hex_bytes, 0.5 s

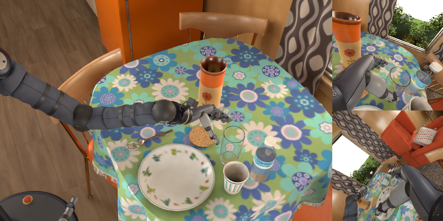R -181 782 371, 50 11 86, 86 7 -51, 96, tips 15 -12 123, 21 106 124, 4 106 125, -13 107 122, -28 104 102. L 180 896 716, 69 62 -36, -47 0 -88, 92, tips 15 7 124, 21 -100 125, 4 -100 125, -12 -101 122, -28 -101 104. Camera 1045, -1 75 67, 100 1 0

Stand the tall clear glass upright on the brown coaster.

800800800800800800000800800800800800800800800800800800800800800800796833A178008008000A5800800800800800800800800800800800800800800800
